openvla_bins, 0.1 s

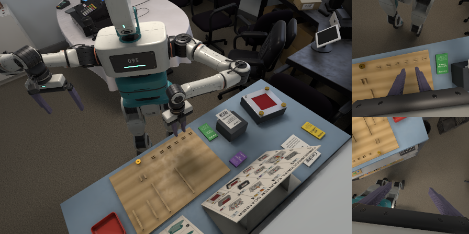R -475 -36 874, 7 63 78, -99 10 0, 128. L 18 71 988, 8 62 78, 84 -46 28, 34. Base. Camera 930, -7 -62 -78

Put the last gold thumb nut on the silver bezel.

128 128 128 128 128 128 255 108 137 123 128 119 119 67 128 128 128
